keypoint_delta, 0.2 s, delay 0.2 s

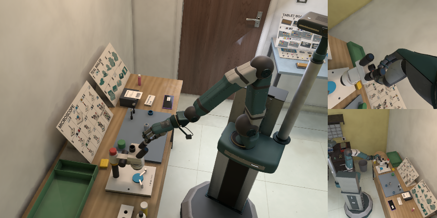R -31 1004 926, -52 85 12, -80 -43 -41, 22, tips 15 27 124, 24 65 125, 6 65 125. Base. Camera 1321, 2 66 75, 100 -4 0

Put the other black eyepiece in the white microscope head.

R496507501487493493511505505t501518495i498490497m499492496
